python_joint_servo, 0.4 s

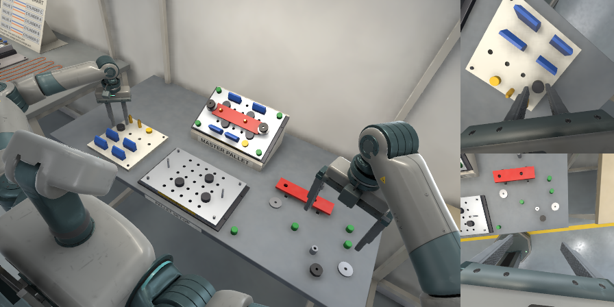R joints 149 69 -111 114 -57 113 -118, 402 -420 313, 0 0 -100, -25 -97 0, 128. L joints 90 70 -83 98 91 -97 -107, 559 502 57, 0 0 -100, -71 71 0, 44. Torso joints 621. Base. Camera -45 -347 867, 64 31 -71, 52 -85 9
right.servo_j([2.596, 1.203, -1.936, 1.994, -0.993, 1.965, -2.051])
right.gripper.move(0.128)
left.servo_j([1.566, 1.222, -1.453, 1.714, 1.586, -1.684, -1.862])
left.gripper.move(0.044)
torso.move(0.621)
base.move(0.000, 0.000, 0.000)

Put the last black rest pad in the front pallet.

left.servo_j([1.526, 1.230, -1.462, 1.719, 1.566, -1.641, -1.866])
